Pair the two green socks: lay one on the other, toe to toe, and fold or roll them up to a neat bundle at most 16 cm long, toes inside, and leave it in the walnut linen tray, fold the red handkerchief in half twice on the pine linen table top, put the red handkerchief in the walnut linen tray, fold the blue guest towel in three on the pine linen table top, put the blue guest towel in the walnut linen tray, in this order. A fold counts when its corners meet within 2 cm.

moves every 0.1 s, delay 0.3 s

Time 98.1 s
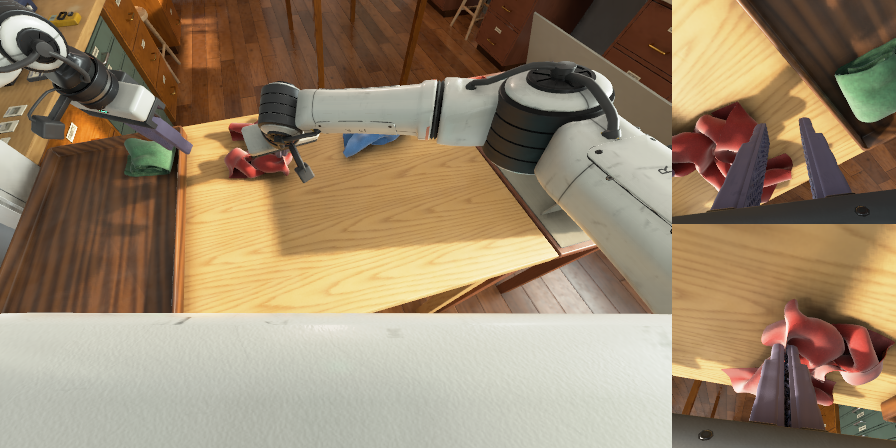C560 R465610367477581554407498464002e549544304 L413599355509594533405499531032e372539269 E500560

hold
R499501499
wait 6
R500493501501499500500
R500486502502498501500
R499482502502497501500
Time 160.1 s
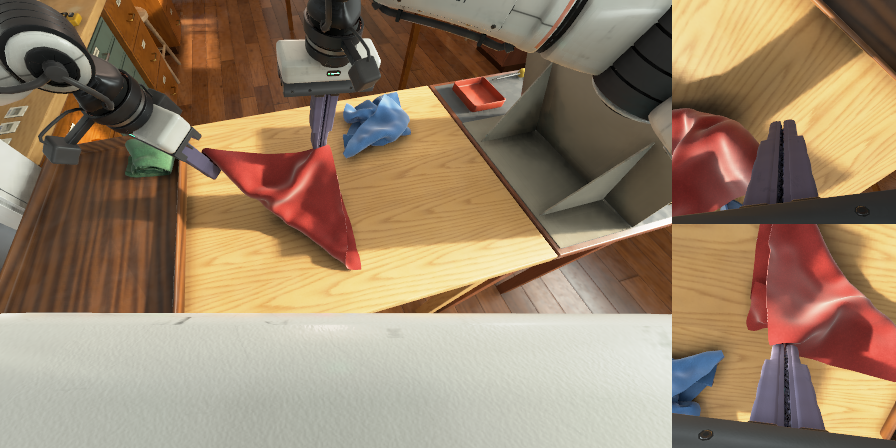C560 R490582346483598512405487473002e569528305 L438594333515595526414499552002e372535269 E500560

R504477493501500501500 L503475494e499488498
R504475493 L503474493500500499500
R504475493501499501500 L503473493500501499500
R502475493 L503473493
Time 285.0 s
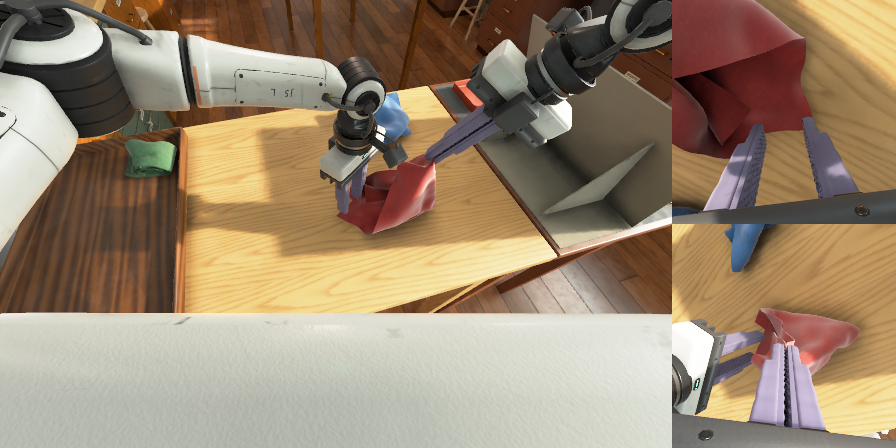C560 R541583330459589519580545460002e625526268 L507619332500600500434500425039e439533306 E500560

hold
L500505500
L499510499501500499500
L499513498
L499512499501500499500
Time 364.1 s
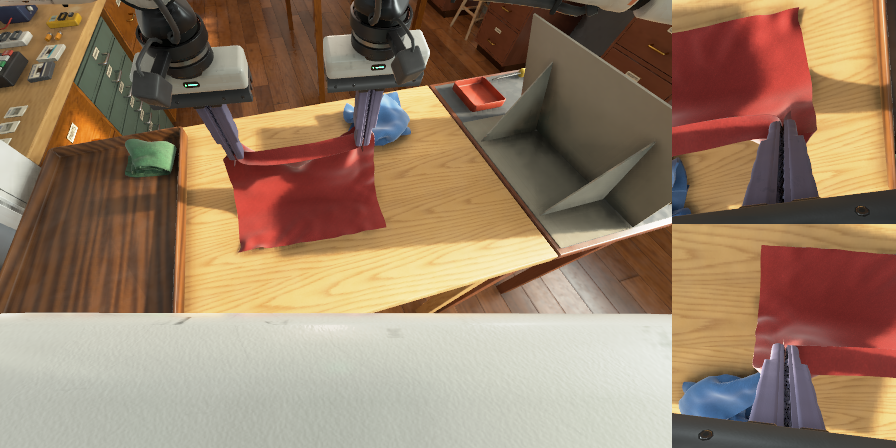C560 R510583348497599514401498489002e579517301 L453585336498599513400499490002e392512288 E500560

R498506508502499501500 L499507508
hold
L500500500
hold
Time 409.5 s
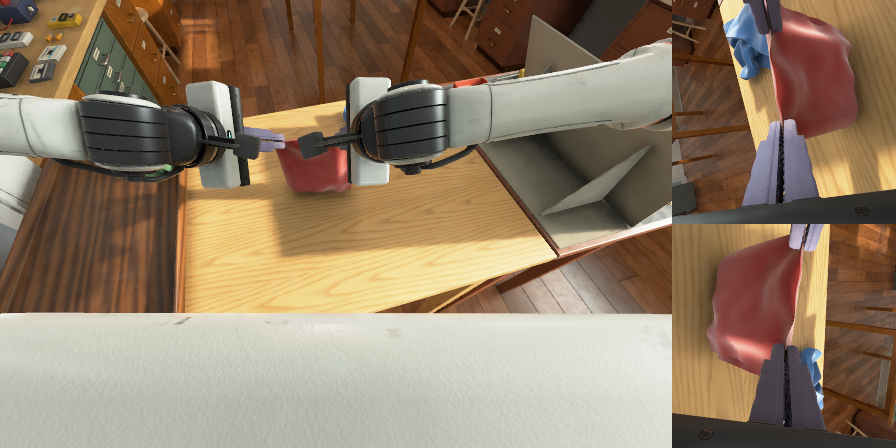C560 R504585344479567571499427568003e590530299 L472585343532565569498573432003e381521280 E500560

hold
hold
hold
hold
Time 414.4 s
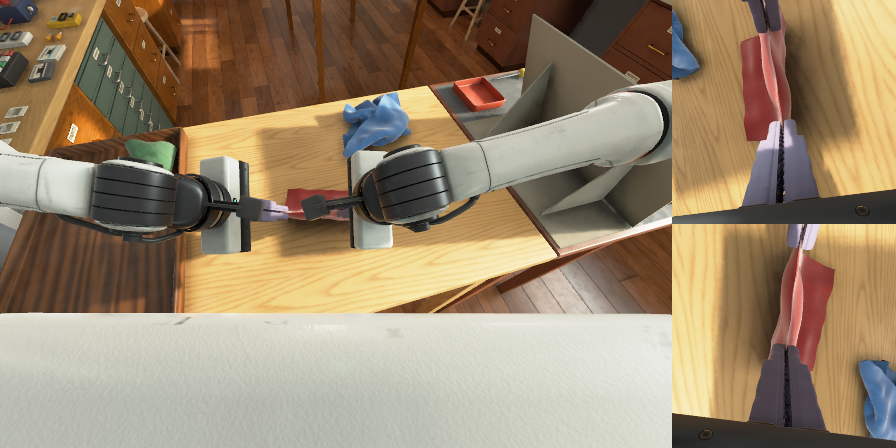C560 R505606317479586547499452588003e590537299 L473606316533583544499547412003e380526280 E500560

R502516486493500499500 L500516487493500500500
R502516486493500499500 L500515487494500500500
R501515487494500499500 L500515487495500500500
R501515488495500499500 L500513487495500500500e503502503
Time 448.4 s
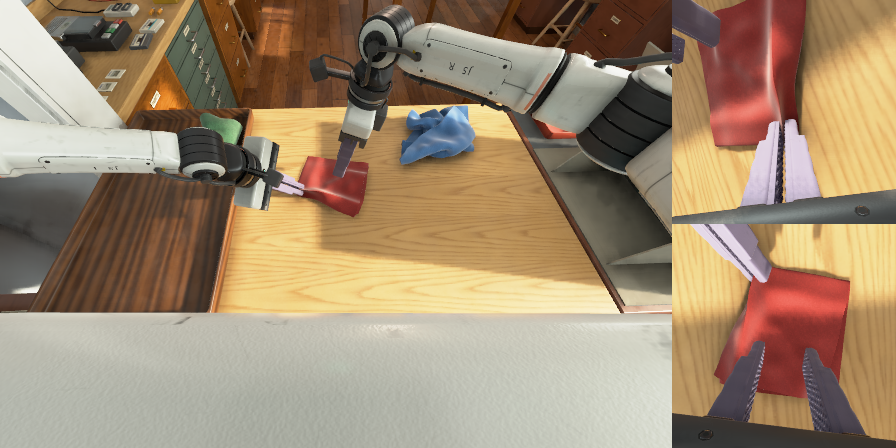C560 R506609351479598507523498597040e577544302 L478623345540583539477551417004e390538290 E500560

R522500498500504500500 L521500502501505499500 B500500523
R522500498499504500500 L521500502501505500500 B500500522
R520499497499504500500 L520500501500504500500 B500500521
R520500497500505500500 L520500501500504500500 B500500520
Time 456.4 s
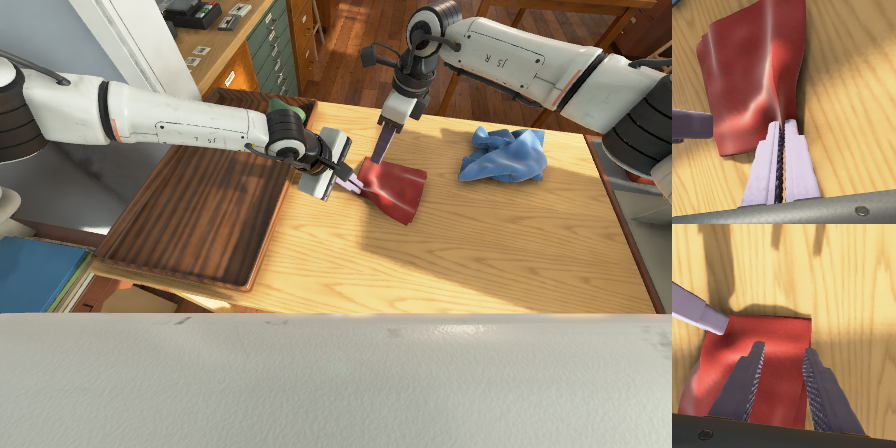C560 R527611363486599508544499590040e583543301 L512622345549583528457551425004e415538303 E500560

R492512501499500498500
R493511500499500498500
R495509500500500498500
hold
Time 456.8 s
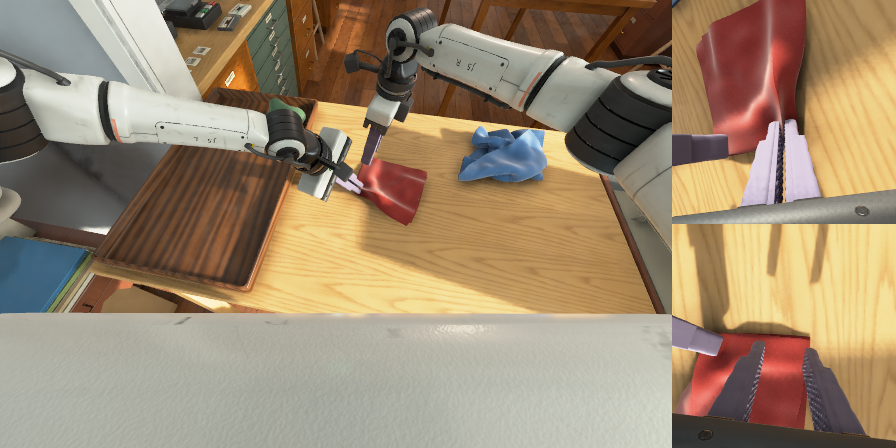C560 R522615365489599507544498590040e574544303 L512622345549583528457551425004e415538303 E500560

R499501500500500499500
R500500500
hold
hold
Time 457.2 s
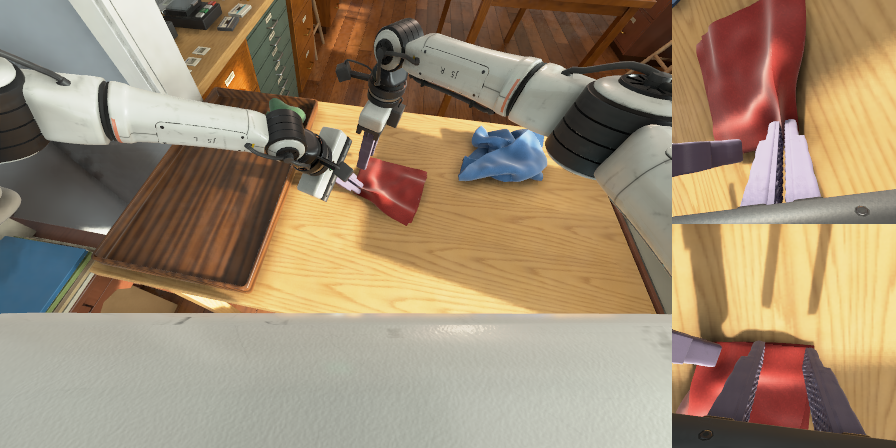C560 R520618365492599506543498590040e570546304 L512622345549583528457551425004e415538303 E500560

hold
R500500501
hold
hold
hold
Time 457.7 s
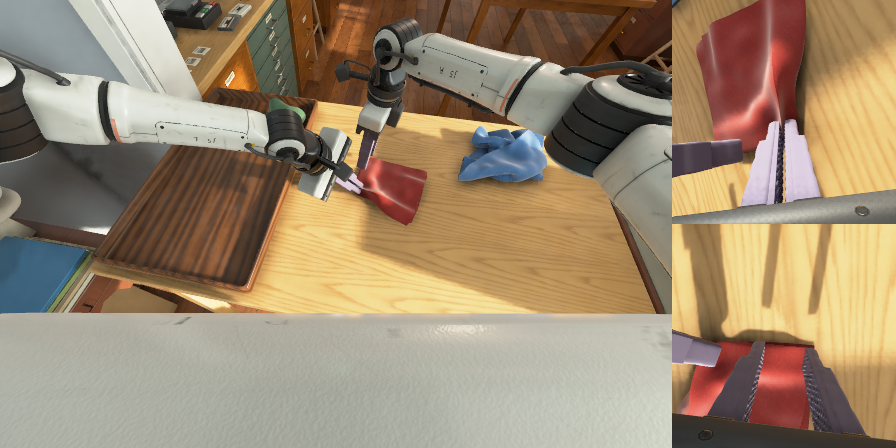C560 R520618365492599506543498590040e569546304 L512622345549583528457551425004e415538303 E500560

hold
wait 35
R501504500
R502509499
R502511499
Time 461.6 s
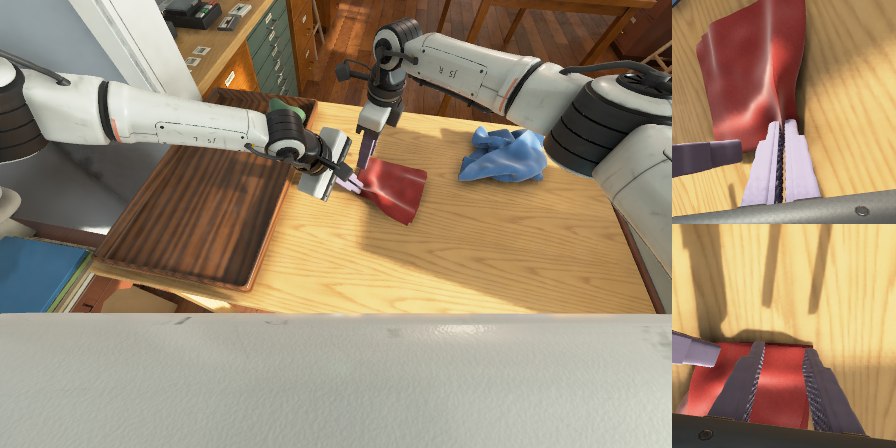C560 R520618365492599506543498590040e569546304 L512622345549583528457551425004e415538303 E500560

R502510500
R502508500
R501506500
R501504500
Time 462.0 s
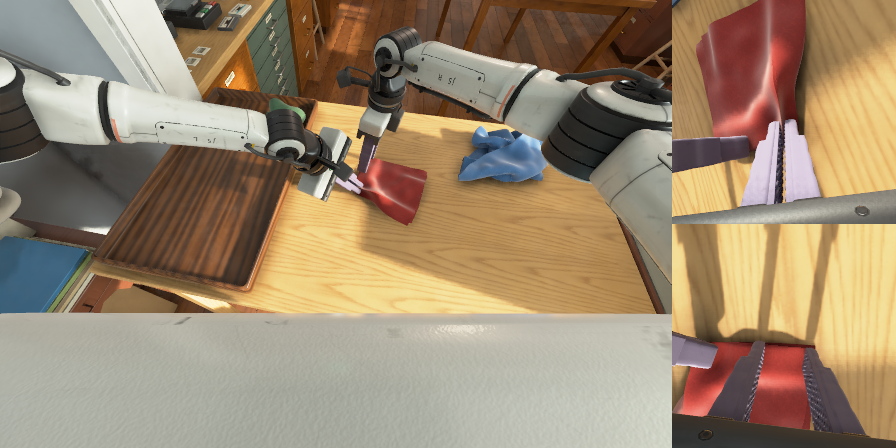C560 R521622365492599506543498590040e569547304 L512622345549583528457551425004e415538303 E500560

R501504500
hold
hold
hold
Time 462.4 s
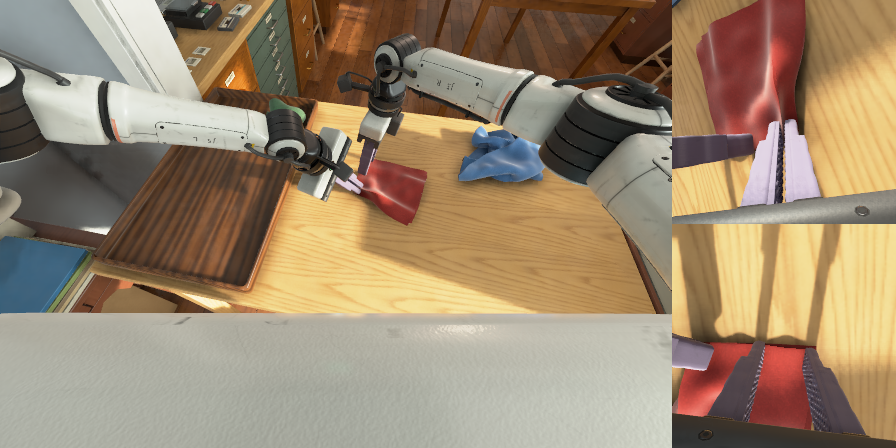C560 R521624365492599506543498590040e569548304 L512622346549583528457551425004e415538303 E500560

R501504500
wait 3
R500504499499500500497
R500503499499500500493
R500503498
R500504498500500501490
R500503498
R499503497499500500497
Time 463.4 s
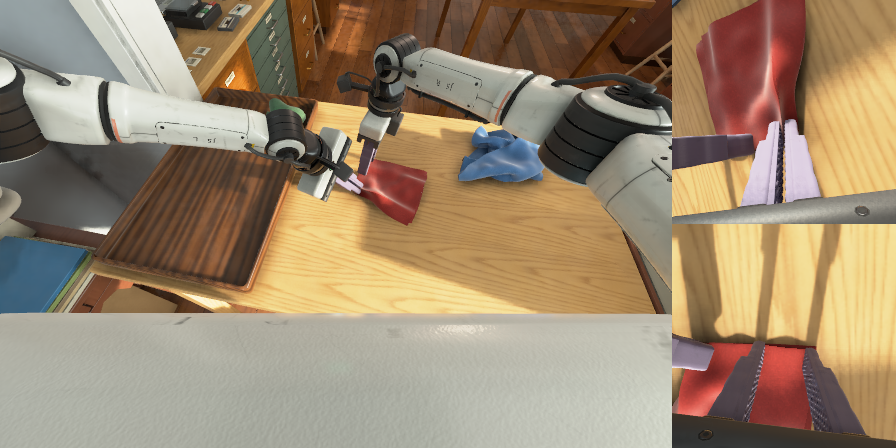C560 R521624365492600506543498590040e569548303 L512622345549583528457551425004e415538303 E500560

hold
R499503498499500500496
R499503497
R499503497499500500497
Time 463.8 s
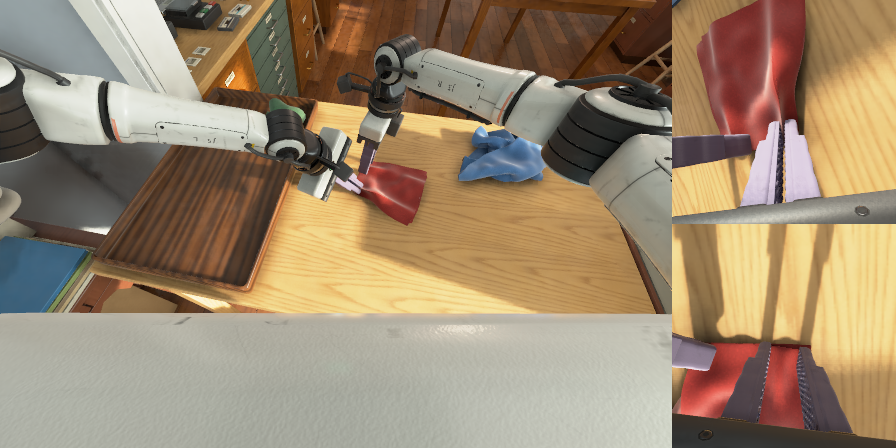C560 R521624364492599506543498590028e570548303 L512622345549583528457551425004e415538303 E500560

hold
R500503498500500500496
R499503497
R499503497499500501497
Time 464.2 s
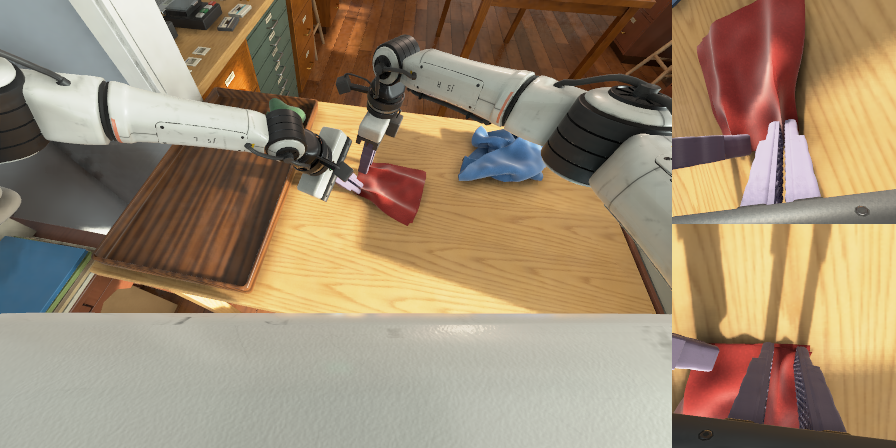C560 R521624364492599506543498590022e570548303 L512622345549583528457551425004e415538303 E500560

R499503497
R499503497499501500496
R499503497
R499503497499500500497
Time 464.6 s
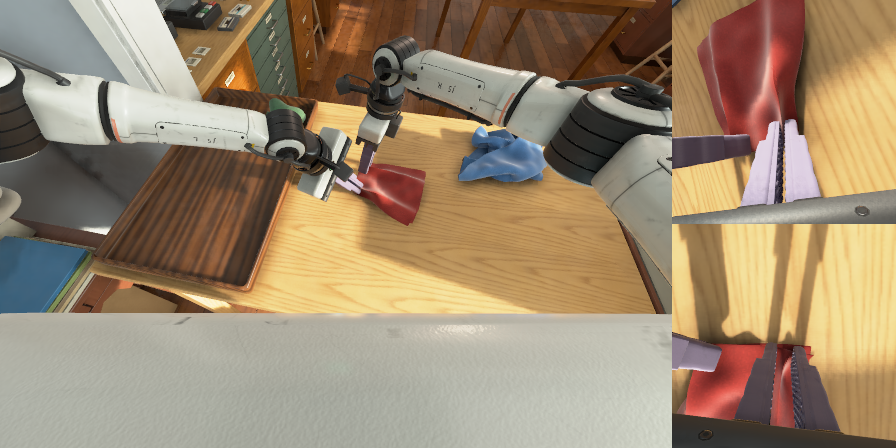C560 R520624363492599506543498590016e571548303 L512622345549583528457551425004e415538303 E500560

hold
R500503498500500500497
R500503497
R500503497499500500497
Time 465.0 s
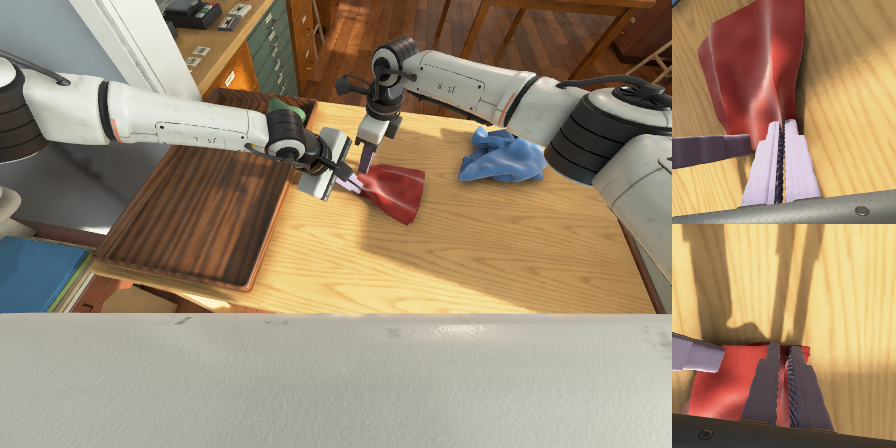C560 R520624362492599506544498590010e571548303 L512622345549583528457551425004e415538303 E500560

R499503498
hold
R499503498
R499503497
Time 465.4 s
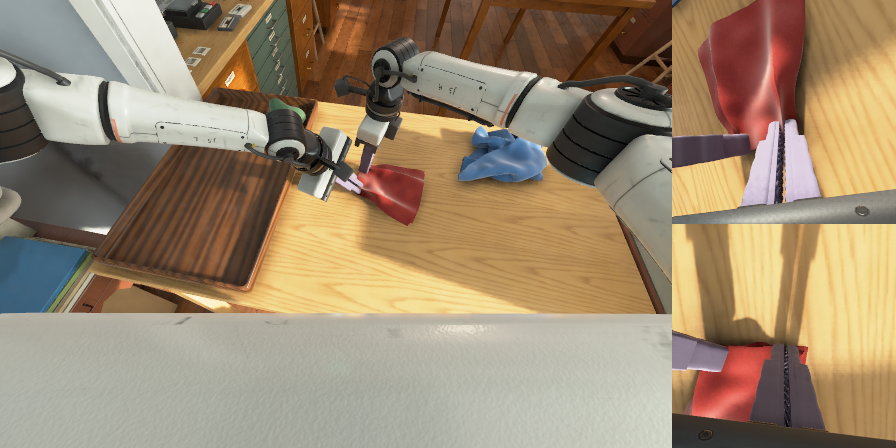C560 R520624362492599506544498590002e571548303 L512622346549583528457551425004e415538303 E500560

hold
hold
hold
hold
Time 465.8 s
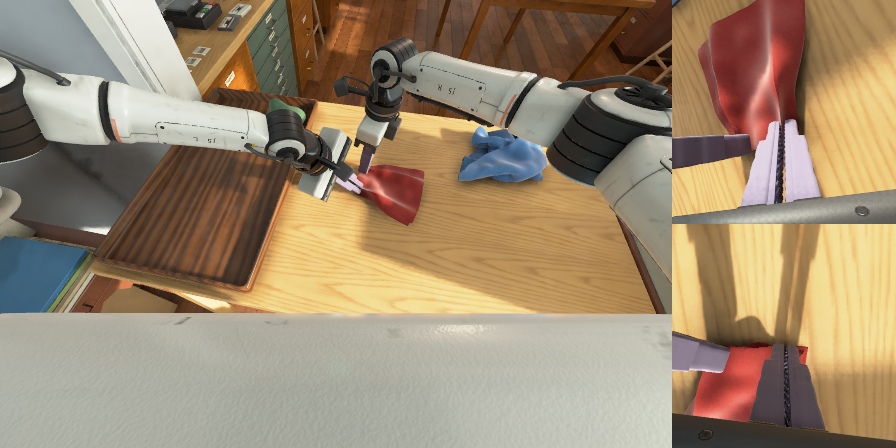C560 R520624361492599506543498590002e571548303 L512622345549583528457551425004e415538303 E500560

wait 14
R500500499499500501500 L500499500500499500500
R501496498499501502500 L499498500500498501500
R501491499 L499496501499498501500
R501488500499501502500 L500495500499498502500
R499487500498501503500 L499493500499498503500
R498487499497501503500 L498490499498499503500
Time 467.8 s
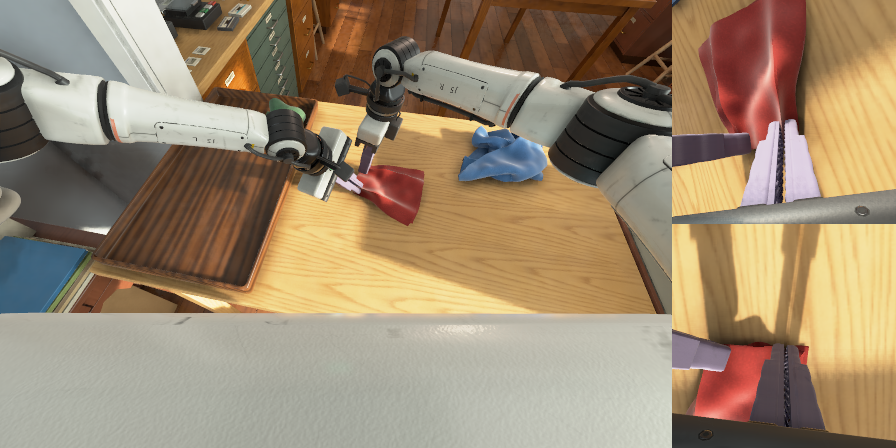C560 R520623361491599505544499590002e572548303 L511622345548583529458551425004e415537303 E500560

R498486499496500503500 L498487499497499503500
R498486499495500504500 L499486498497499503500
R498488500496500504500 L499487499497499504500
R498491499496500503500 L498489499498499504500
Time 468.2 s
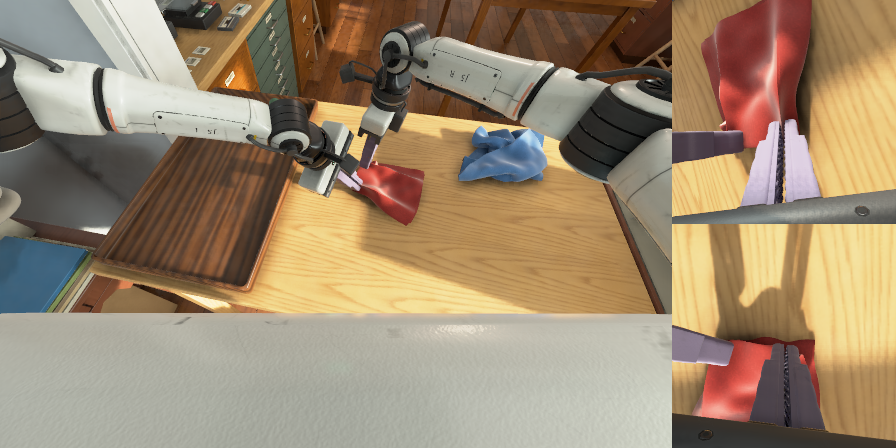C560 R520618361487599503545503589002e574546303 L511619345544585528458547422004e416534303 E500560

R498495499497500502500 L499494499499500502500
hold
R500500500
L500500500
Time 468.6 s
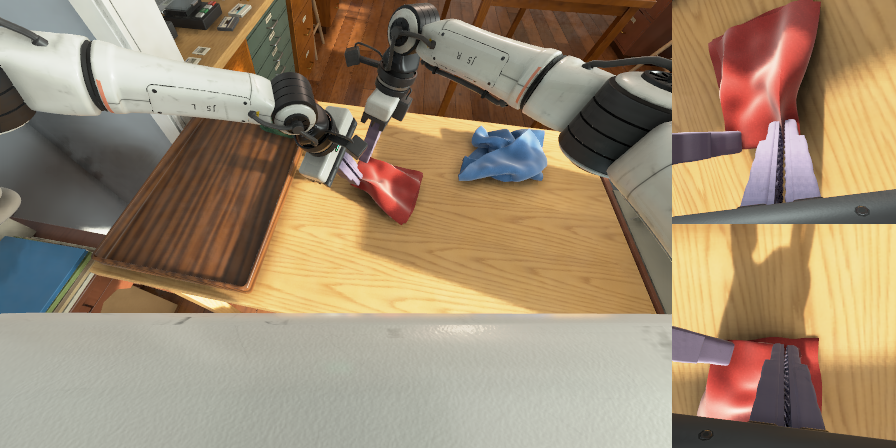C560 R519613360482598497545511589002e572545303 L510613345539588526457542420004e418530304 E500560

hold
hold
hold
hold
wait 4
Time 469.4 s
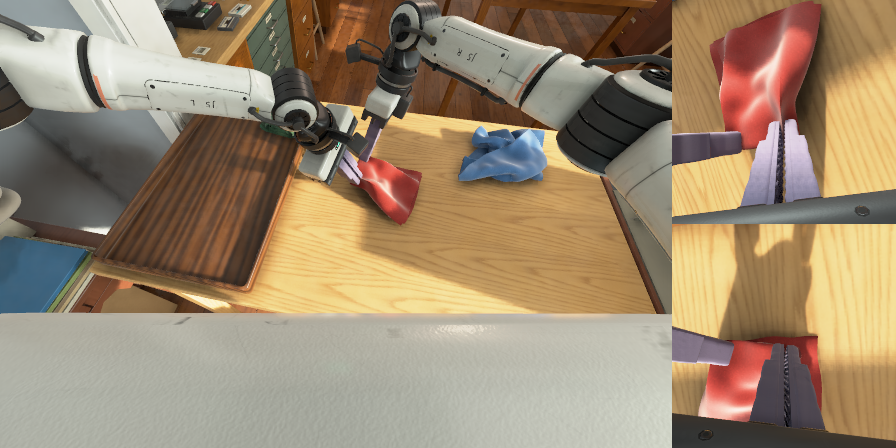C560 R519612360481598496545512589002e572545304 L510612345539589525457542420004e418530304 E500560

hold
hold
hold
hold
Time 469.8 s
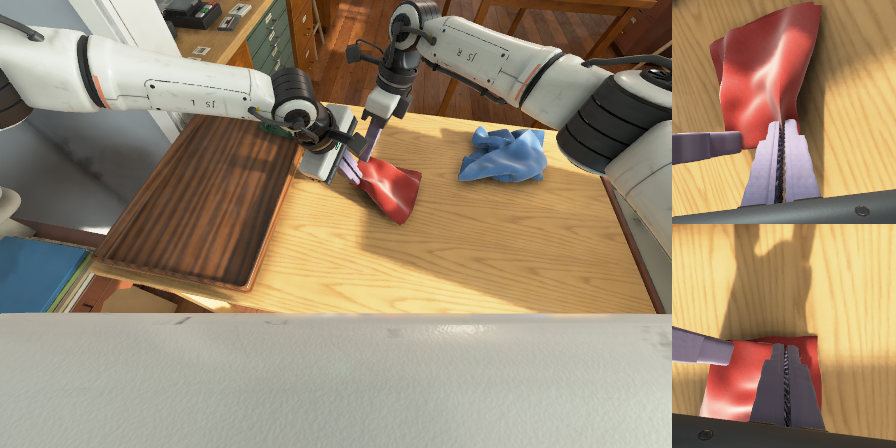C560 R519612360481598496545513589002e572545303 L510612345539589525457542420004e418530304 E500560

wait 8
R501507500503499497500 L501507500499501498500
R502515500506499494500 L503515499498502497500
R502519500507499493500 L503517499498503496500
R502518500507499494500 L503516500499503496500
R501515500504499496500 L501513501
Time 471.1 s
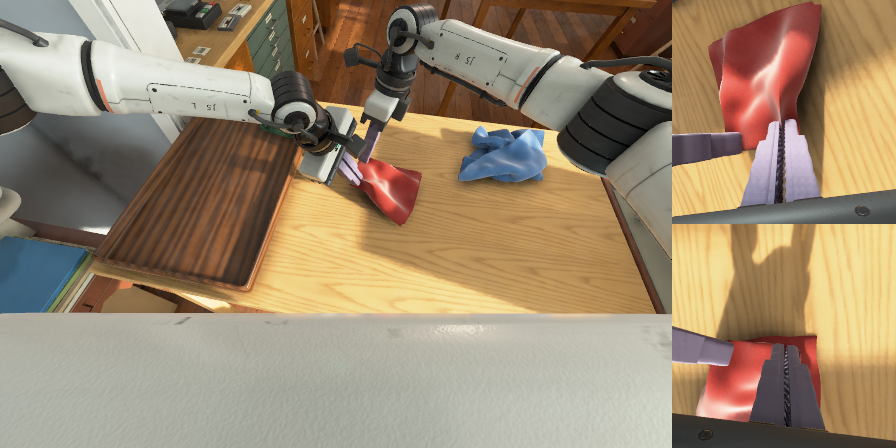C560 R519614360484599499544508589002e572545304 L511615345541588524456541420004e418531304 E500560

R500513501 L500509503
R500511502 L501506504
R500509502 L501504504
R499507501502500499500 L501502502
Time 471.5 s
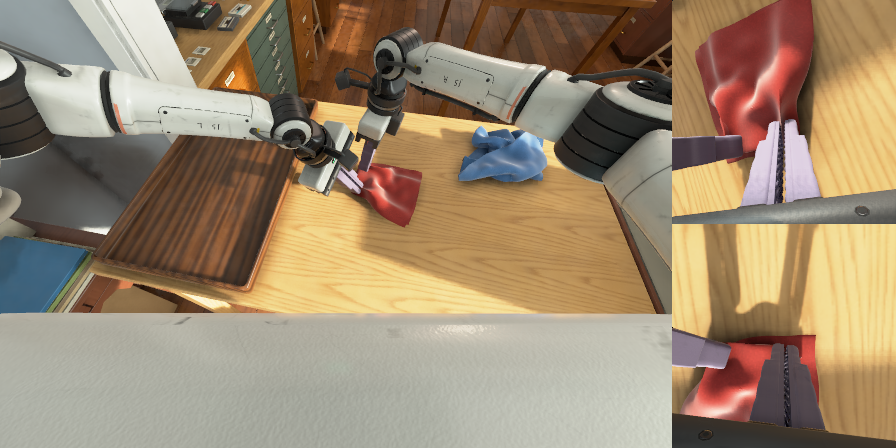C560 R520621360491599505544500590002e573547303 L511621344545586522456543421004e417537304 E500560

hold
R500501500
hold
R500501500500500500514
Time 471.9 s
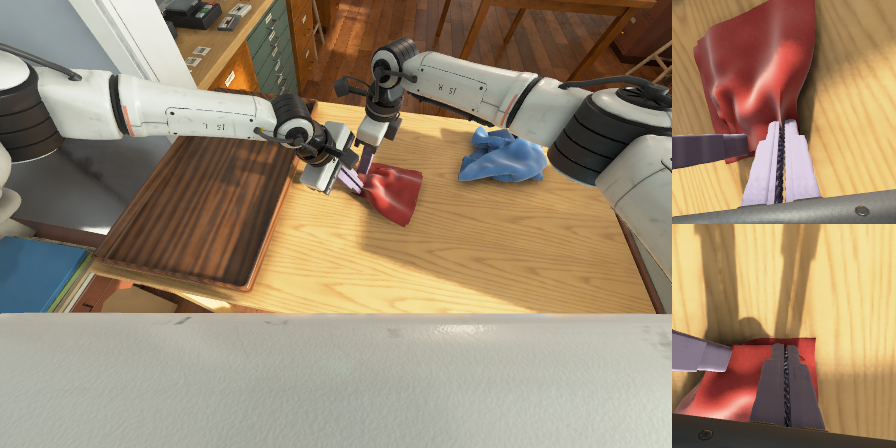C560 R520624361492599506543498590002e572548303 L512622346545587521456542421004e418538304 E500560

R500501500500500500506
hold
hold
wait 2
R500501501499500500505
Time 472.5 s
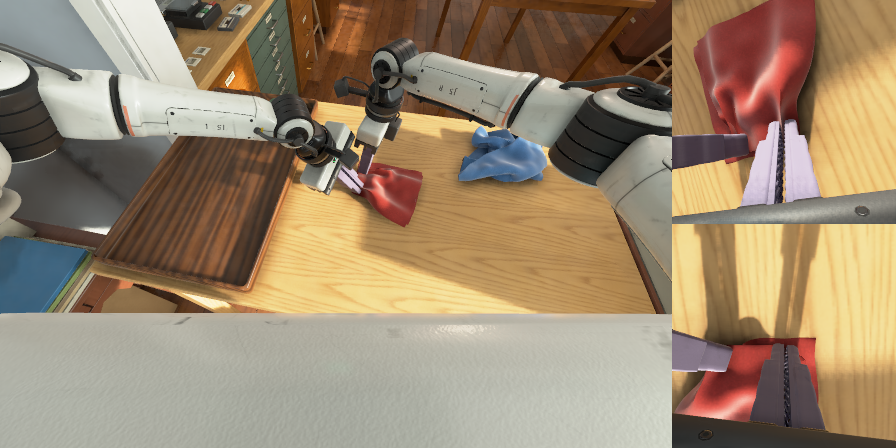C560 R520624361492599507543498590010e572548303 L512622346545587521456542421004e418538304 E500560

hold
R501500502500500500510
R502500503
R502501504500500500512
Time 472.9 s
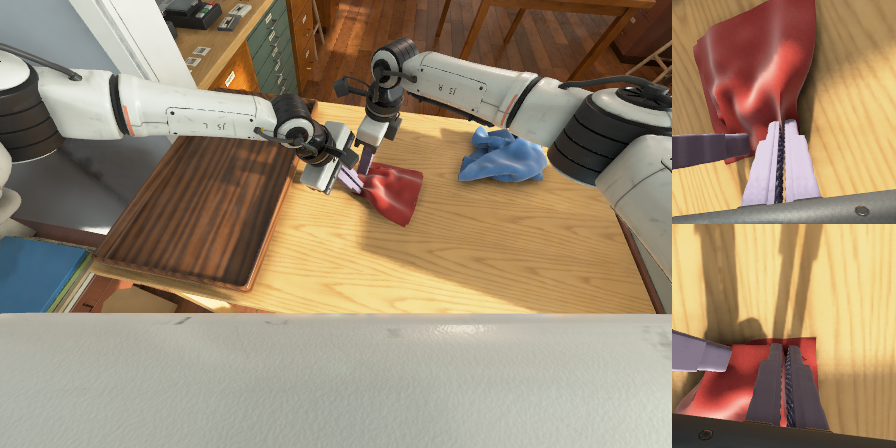C560 R520624361492599506543498590006e572548303 L512622346545587521456542421004e418538304 E500560

R501501504
R501501503500500500505
R501500502
R501500503500500500505
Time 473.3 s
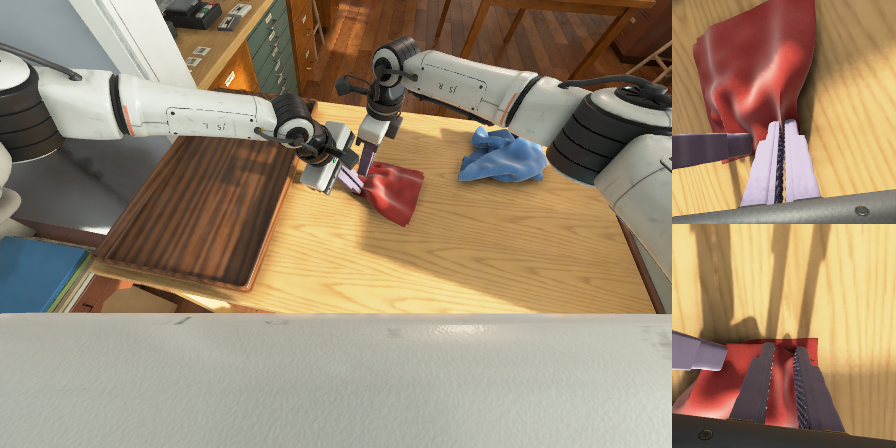C560 R520624362492599506543498590021e571548303 L512622346545587521456542421004e418538304 E500560

R501500503
R501500503500500500505
R501501503
R501501503500500500506
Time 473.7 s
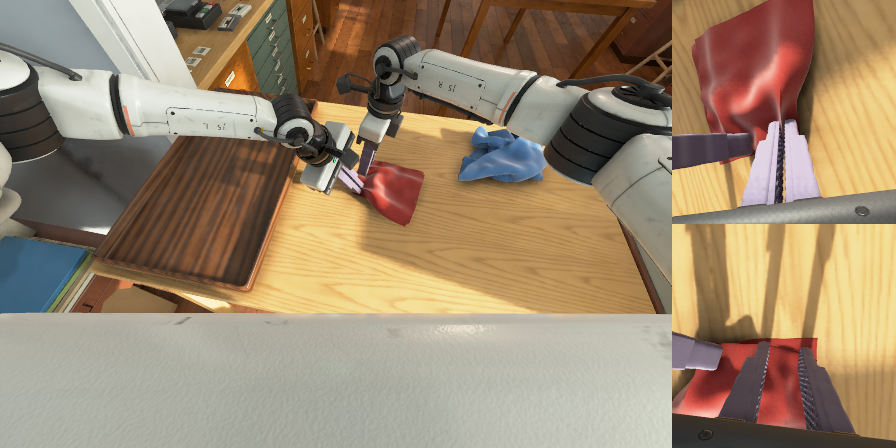C560 R521623363492599506543498590031e570548303 L512622346545587521456542421004e418538304 E500560

R502501502
R501500502
R501501502
R500500501
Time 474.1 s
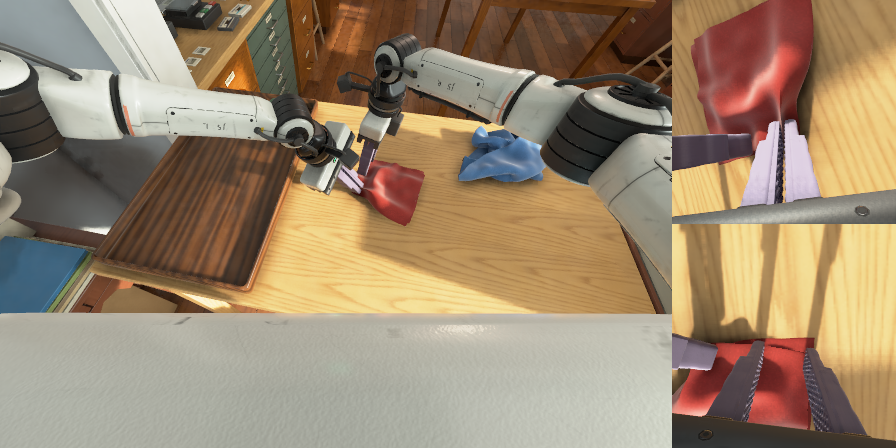C560 R521624364492599506543498590041e570548303 L512622346545587521456542421004e418538304 E500560

R500497500
R500494500
R500493501
R500492501500500501500
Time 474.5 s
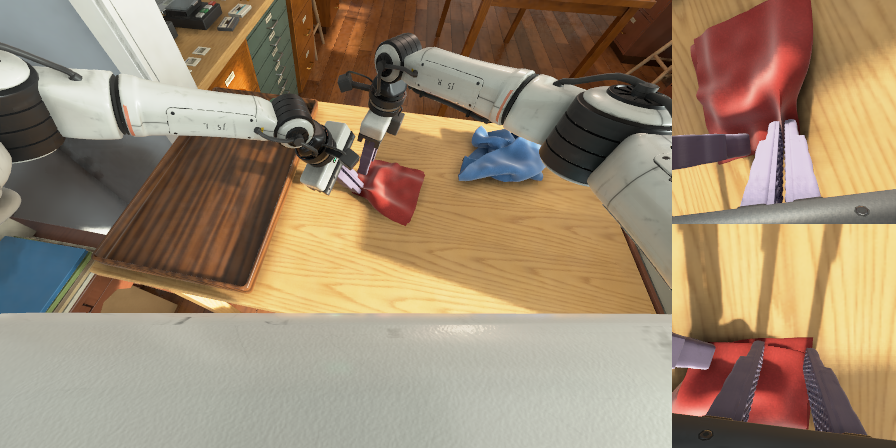C560 R521623365492599506543498590042e569548303 L512622346545587521456542421004e418538304 E500560

R497493501502500505500
R495494502504500510503
R494495502505500513500
R493496502505500512500
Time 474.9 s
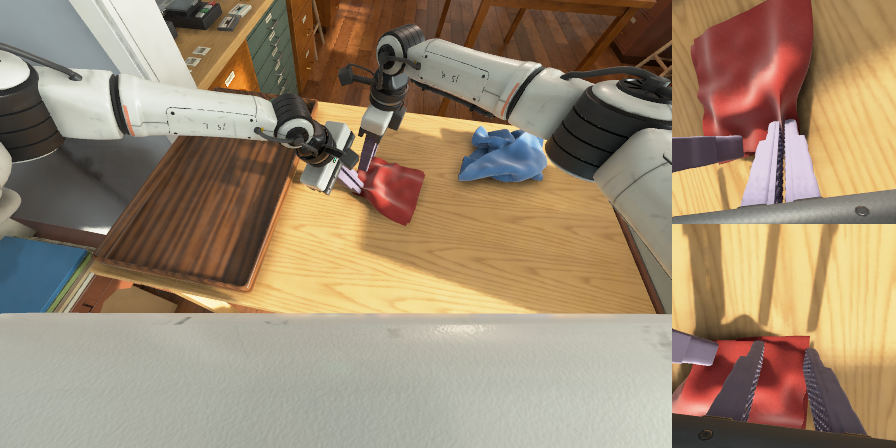C560 R521620365490599507543498590042e570547304 L512622346545587521456542421004e418538304 E500560

R495497502503500508500
R498499501501500503495
hold
hold
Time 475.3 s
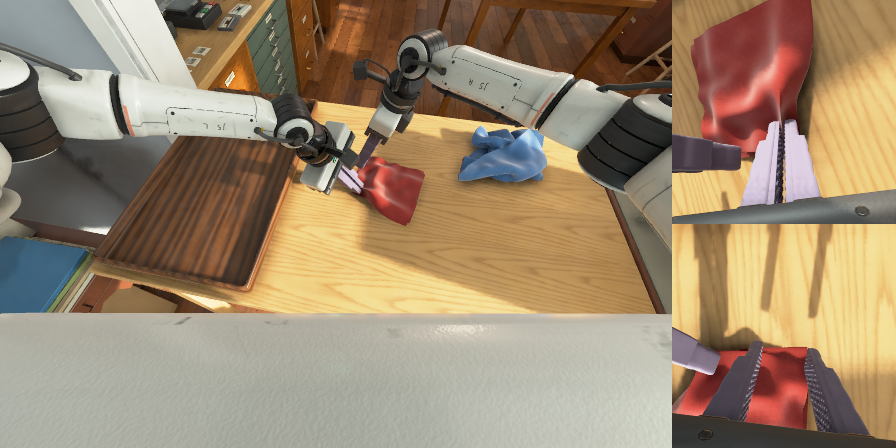C560 R519619366474596514543499590045e580549301 L512622346545587521456542421004e418538304 E500560

R501500500500500500505
hold
hold
hold
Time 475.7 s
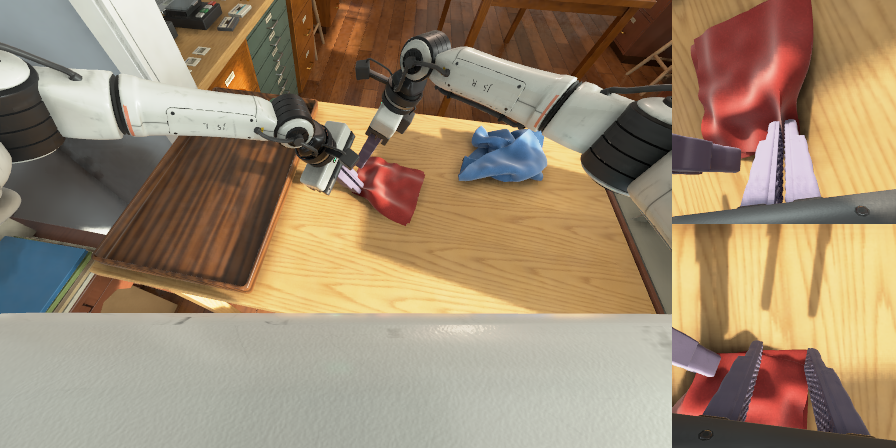C560 R519618366473595514543499590040e581549300 L512622346545587521456542421004e418538304 E500560

R506497497500495498500
R512493494499489496500
R516490491498486496500
R517489489498486496500
R518490488499486495500
